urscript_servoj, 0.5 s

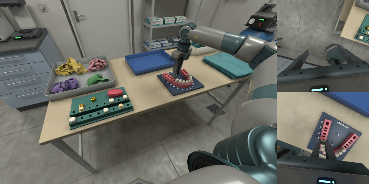R joints 99 73 -94 95 -87 94 12, 554 -538 90, 0 0 -100, 18 -98 0, 20. L joints 116 71 -84 116 113 -114 69, 440 421 264, 0 0 -100, 33 -94 0, 128. Torso joints 625. Base. Head -28 44. Camera 127 -38 514, 64 -33 -69, -46 -89 0
servoj([1.7315, 1.2655, -1.6454, 1.6640, -1.5154, 1.6393, 0.2151]) # right
rq_move(214) # right
servoj([2.0306, 1.2431, -1.4635, 2.0252, 1.9676, -1.9830, 1.2126]) # left
rq_move(0) # left
set_torso([0.625])
set_base([0.000, 0.000, 0.0000])
set_head([-0.4810, 0.7636])

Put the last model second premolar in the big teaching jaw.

servoj([1.7136, 1.2745, -1.6497, 1.6746, -1.5233, 1.6186, 0.2160]) # right
rq_move(254) # right
set_base([0.000, 0.000, -0.0002])
set_head([-0.4796, 0.7630])
